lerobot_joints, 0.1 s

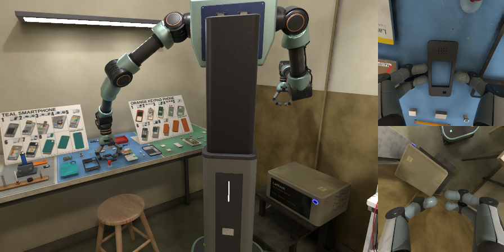R joints 17 16 97 16 -113 -76, 490 -321 231, 0 0 -100, 20 98 0, 13, tips 0 -15 130, 12 14 130, -12 15 131. L joints -32 52 51 84 -42 -91, 112 663 -1, 0 0 -100, -72 69 0, 45, tips 0 32 129, 12 -31 130, -12 -31 130. Torso joints 907. Base. Camera -969 5 511, 95 17 -27, 17 -98 -3
{"right_j1.pos": 16.6, "right_j2.pos": 15.6, "right_j3.pos": 96.8, "right_j4.pos": 16.3, "right_j5.pos": -113.1, "right_j6.pos": -76.4, "right_grip.pos": 10, "right_thumb_x.pos": 0.0, "right_thumb_y.pos": -15.4, "right_thumb_z.pos": 129.9, "right_index_x.pos": 11.5, "right_index_y.pos": 14.3, "right_index_z.pos": 130.4, "right_middle_x.pos": -11.5, "right_middle_y.pos": 14.7, "right_middle_z.pos": 130.5, "left_j1.pos": -31.8, "left_j2.pos": 51.7, "left_j3.pos": 51.0, "left_j4.pos": 83.5, "left_j5.pos": -42.2, "left_j6.pos": -91.4, "left_grip.pos": 36, "left_thumb_x.pos": 0.0, "left_thumb_y.pos": 31.8, "left_thumb_z.pos": 129.1, "left_index_x.pos": 11.5, "left_index_y.pos": -30.6, "left_index_z.pos": 129.9, "left_middle_x.pos": -11.5, "left_middle_y.pos": -30.9, "left_middle_z.pos": 129.8, "t1.pos": 907.4, "forward.pos": 0.0, "left.pos": 0.0, "turn_left.pos": 0.0}

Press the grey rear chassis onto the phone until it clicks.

{"right_j1.pos": 16.7, "right_j2.pos": 15.5, "right_j3.pos": 96.8, "right_j4.pos": 16.1, "right_j5.pos": -113.1, "right_j6.pos": -76.5, "right_grip.pos": 10, "right_thumb_x.pos": 0.0, "right_thumb_y.pos": -15.3, "right_thumb_z.pos": 129.9, "right_index_x.pos": 11.5, "right_index_y.pos": 14.6, "right_index_z.pos": 130.5, "right_middle_x.pos": -11.5, "right_middle_y.pos": 15.1, "right_middle_z.pos": 130.5, "left_j1.pos": -31.0, "left_j2.pos": 51.3, "left_j3.pos": 50.1, "left_j4.pos": 83.1, "left_j5.pos": -42.4, "left_j6.pos": -91.8, "left_grip.pos": 36, "left_thumb_x.pos": 0.0, "left_thumb_y.pos": 31.9, "left_thumb_z.pos": 129.2, "left_index_x.pos": 11.5, "left_index_y.pos": -30.7, "left_index_z.pos": 130.3, "left_middle_x.pos": -11.5, "left_middle_y.pos": -31.1, "left_middle_z.pos": 130.3, "t1.pos": 907.2, "forward.pos": 0.0, "left.pos": 0.0, "turn_left.pos": 0.0}
